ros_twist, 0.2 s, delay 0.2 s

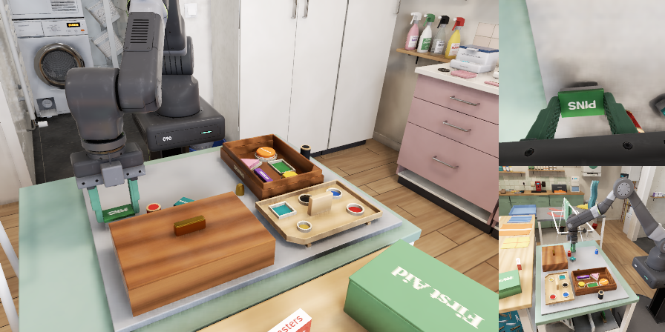R 606 -269 38, 0 0 -100, -4 100 0, 53. Base. Camera 1202 -292 435, -79 39 -48, 43 90 2

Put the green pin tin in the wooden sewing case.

twist: {linear: {x: -0.012, y: 0.090, z: 0.157}, angular: {x: 0.00, y: -0.01, z: -0.45}}
gripper: {position: 0.046}
cmd_vel: {linear: {x: 0.000, y: 0.000}, angular: {z: 0.00}}
